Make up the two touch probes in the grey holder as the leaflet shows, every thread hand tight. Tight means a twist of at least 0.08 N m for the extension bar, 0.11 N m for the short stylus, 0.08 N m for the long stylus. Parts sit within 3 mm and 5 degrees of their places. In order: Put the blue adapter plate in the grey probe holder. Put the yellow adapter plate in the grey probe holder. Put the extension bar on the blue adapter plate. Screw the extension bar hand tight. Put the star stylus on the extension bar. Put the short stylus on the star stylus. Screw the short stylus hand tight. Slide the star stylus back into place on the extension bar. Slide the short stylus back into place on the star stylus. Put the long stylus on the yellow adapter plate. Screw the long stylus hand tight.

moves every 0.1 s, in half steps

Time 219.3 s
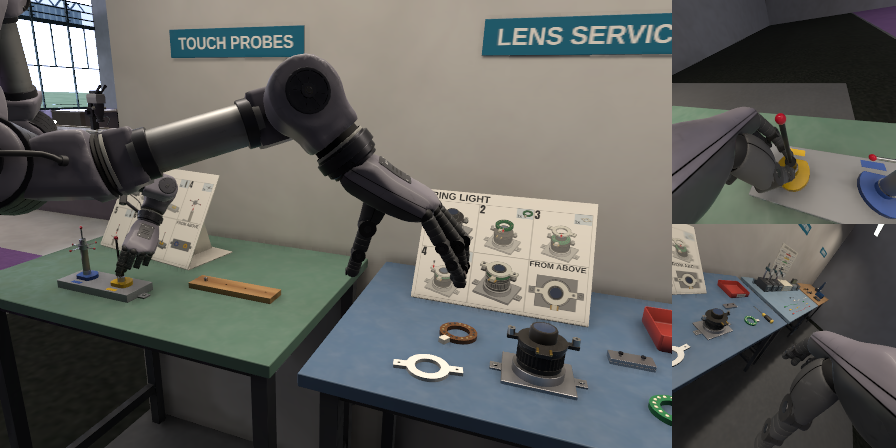C516 R520550375506600505599495490096t515488623i526605624m505606625r484606622l460602603e414522365 L362616528458591501480489597001t513465624i521441626m505455563r488457556l472460551e328528510

L498500502500474502500t500501500i500499500
L496500508500438502500
L496502510500408500500i500499500
L492502512500390500500t501500500i500499500
L492500510500380500500t500503500i500497500
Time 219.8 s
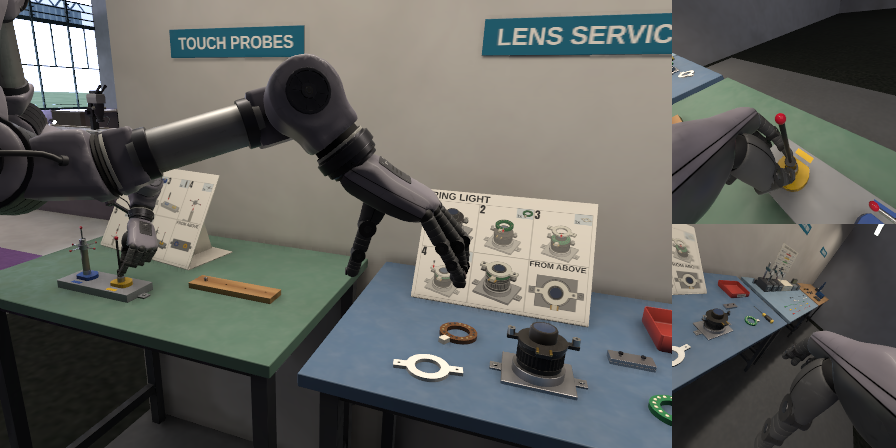C516 R520551375506600505599495490096t515488623i526605624m505606625r484606622l460602603e414522365 L362616528463590479431488572004t513467625i522439626m505455563r488457556l472460551e315523518

L490500508500378498500t501507500i500494500m500501503r500501503l500501502
L488500506502380498500t502506500i501496500m500501507r500501505l500501504
L488500504502382498500t502503500i500499500m500502507r500501505l500501504
L490498502500392498500t501496500i500503500m500500508r500502508l500502506
L492498500500418496500t500493500i499506500
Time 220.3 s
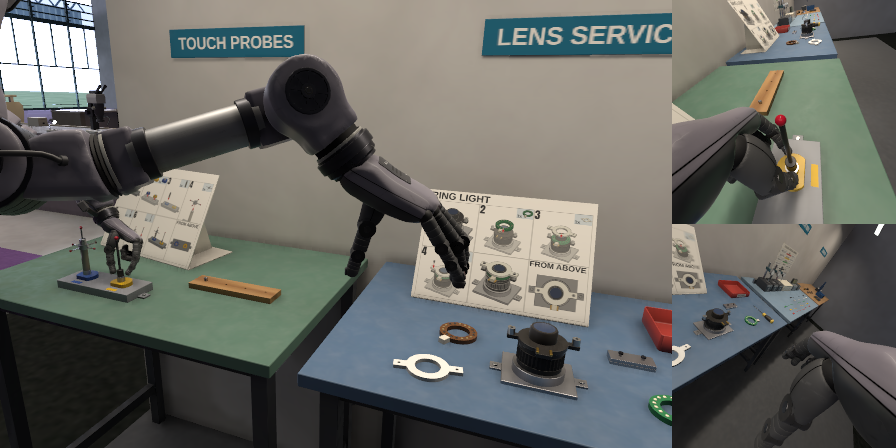C516 R520551375506600505599495490096t515488623i526605624m505606625r484606622l460602603e414522365 L361616529495591458402488486011t515473625i522435626m505457570r488459561l473461555e290511516

L494498498502444496500i499506500l500501503
L500500498502472498500t500494500i499506500
Lt501500500i500505500
L502500500t501494498i499506498r500500499
Lt502487496i499510496m500500497r500500497l500500498
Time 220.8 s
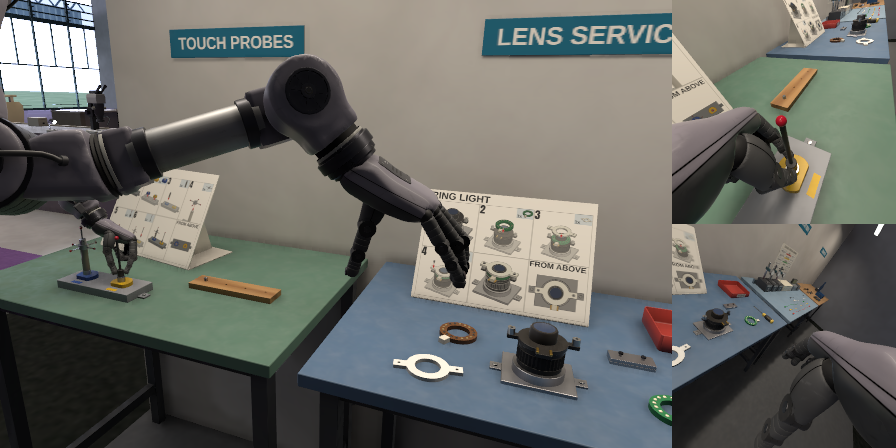C516 R520550375506600505599495490096t515488623i526605624m505606625r484606622l460602603e414522365 L360616529510591459412489453004t514468625i521441627m505456574r489460566l473463559e286511509

Lt502483494i499513494
Lm500500497r500500497l500500497
Lt503484495i499515494m500500497r500500497
L500500498m500500497r500500497l500500498
Lm500500497r500500497l500500498
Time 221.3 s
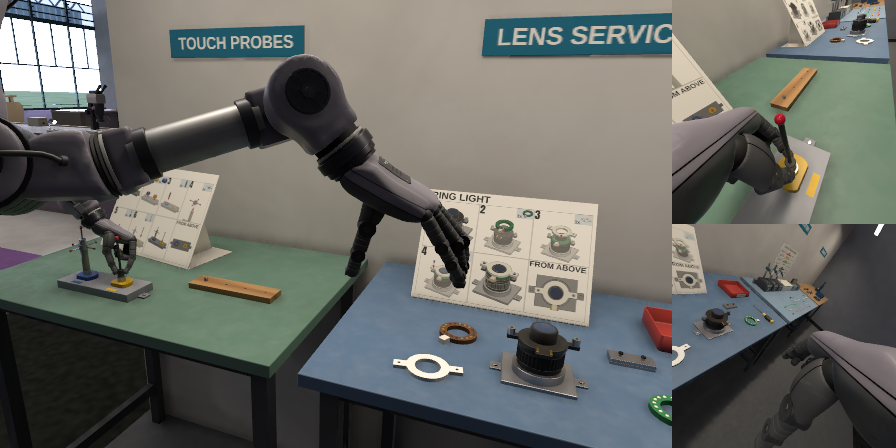C516 R520551375506600505599495490096t515488623i526605624m505606625r484606622l460602603e414522365 L360616529510591459412489453001t513465624i521442626m505456569r489460561l473463556e286511509

hold
Lt505485495m500500497r500499497l500499498
hold
L502502500500508500500m500500497r500499498l500499498
L502502500500520500500
